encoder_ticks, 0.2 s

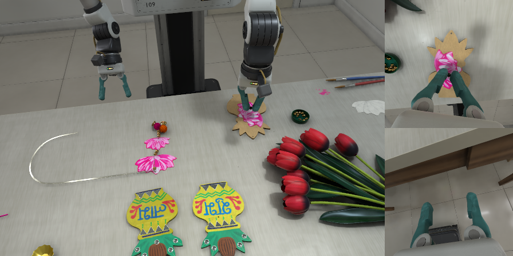R joints 43 50 21 137 -8 -39 -26, 413 -252 707, 64 0 -76, 0 -100 0, 65. L joints -5 61 2 59 -1 54 -13, 619 109 792, 10 -4 -99, -34 -94 0, 5. Torso joints 559. Camera 1174 -99 1311, -69 7 -72, 14 99 -3
2533,2615,2290,3602,1962,1600,1751,65,1986,2737,2073,2723,2041,2660,1897,5,559

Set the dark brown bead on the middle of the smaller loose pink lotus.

2533,2615,2290,3602,1962,1600,1751,65,1985,2748,2073,2720,2040,2653,1897,5,559
